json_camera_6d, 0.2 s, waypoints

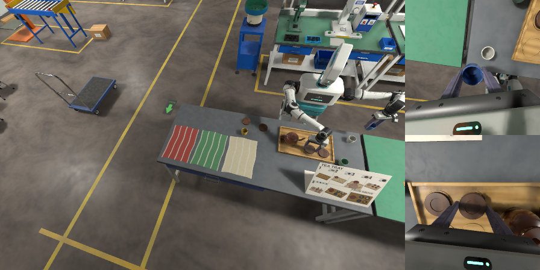R 907 115 1522, 8 51 85, -91 -31 28, 83. L 1341 -70 1444, 8 51 85, -100 6 6, 56. Base. Camera 2284, -8 -51 -85
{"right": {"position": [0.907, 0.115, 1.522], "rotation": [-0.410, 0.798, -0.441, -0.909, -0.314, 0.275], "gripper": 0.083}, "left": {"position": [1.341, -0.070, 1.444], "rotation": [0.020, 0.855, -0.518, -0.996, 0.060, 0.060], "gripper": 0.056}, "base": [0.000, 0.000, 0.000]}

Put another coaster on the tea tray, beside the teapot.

{"right": {"position": [0.908, 0.119, 1.530], "rotation": [-0.409, 0.799, -0.441, -0.909, -0.314, 0.275], "gripper": 0.066}, "left": {"position": [1.341, -0.070, 1.444], "rotation": [0.020, 0.855, -0.518, -0.996, 0.060, 0.061], "gripper": 0.040}, "base": [0.000, 0.000, 0.000]}
